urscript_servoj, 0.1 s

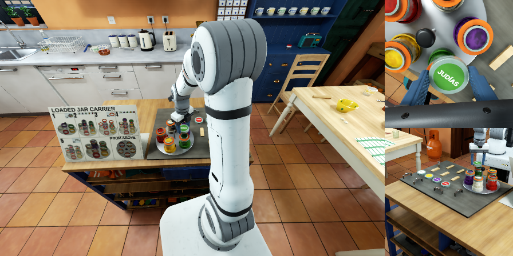R joints -3 16 118 0 45 -27, 499 24 141, 0 0 -100, 51 -86 0, 57. Torso joints 555. Camera 0 127 686, 65 -20 -73, -29 -96 0
servoj([-0.0545, 0.2863, 2.0655, -0.0012, 0.7852, -0.4750])
rq_move(124)
set_torso([0.555])

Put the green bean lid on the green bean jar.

servoj([-0.0564, 0.2806, 2.0777, -0.0010, 0.7788, -0.4733])
rq_move(137)
